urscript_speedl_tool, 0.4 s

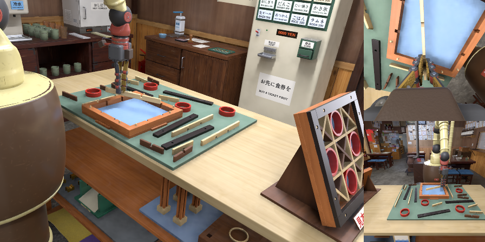R -213 413 1153, -1 100 0, -33 0 -94, 7. Base. Camera 507, 4 42 91, 100 -8 0

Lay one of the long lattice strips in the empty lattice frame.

speedl(in_tool([0.073, -0.031, 0.006, 0.00, -0.02, 0.64]), a=5)
rq_move(255)
set_base([0.000, 0.000, 0.000])
